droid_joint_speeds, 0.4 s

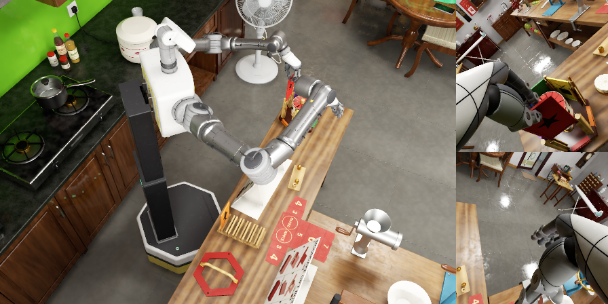R joints 70 96 -41 101 -88 79 -153, 559 -401 642, 0 0 -100, 100 0 0, 104, tips 9 -10 133, 25 112 135, 6 113 135, -11 113 131. L joints 48 35 -36 85 67 -65 -18, 748 150 293, 5 -5 -100, -55 84 -7, 0, tips 17 -41 134, 26 -58 135, 7 -56 135, -11 -46 60. Torso joints 931. Base. Camera -206 -1312 1898, 22 56 -80, 93 -36 1

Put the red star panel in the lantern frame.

[0.00, 0.00, 0.00, 0.00, 0.00, 0.00, 0.00, 0.00, 0.000, 0.000, 0.000, 0.000, 0.000, 0.000, 0.000, 0.000, 0.000, 0.000, 0.000, 0.000, -0.01, -0.02, -0.03, -0.03, -0.05, 0.03, 0.01, 1.00, 0.000, 0.000, 0.002, 0.000, 0.000, 0.000, 0.000, 0.000, 0.000, 0.000, 0.000, 0.000, 0.000, 0.000, 0.000, 0.000]
